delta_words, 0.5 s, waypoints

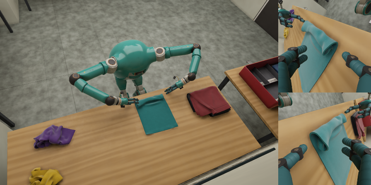R 57 1262 732, 76 57 30, 63 -76 -16, 76, tips 0 -47 146, 12 46 147, -12 46 147. L 353 1260 854, -76 57 -31, 35 76 55, 76, tips 0 47 146, 12 -46 147, -12 -46 147. Base. Camera 2130, 7 83 55, 100 -8 0

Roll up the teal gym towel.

R right 0 tipnear 38 ccw 29 tipright 15 open 1t500500500i500500500m500500500 L down 1 tipnear 38 cw 28 tipright 15 open 1t500500500i500500500m500500500
